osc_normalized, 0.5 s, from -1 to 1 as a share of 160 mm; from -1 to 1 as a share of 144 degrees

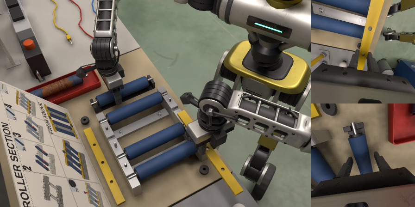R 349 -388 31, 0 0 -100, -49 -87 0, 63. L 412 -4 118, 0 0 -100, -87 49 0, 24. Camera 803 134 842, -48 -37 -79, -55 83 -5

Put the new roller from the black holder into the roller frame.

[0.002, 0.002, 0.175, 0.000, 0.000, 0.000, 0.47, 0.000, 0.000, 0.000, 0.000, 0.000, 0.000, 0.75]
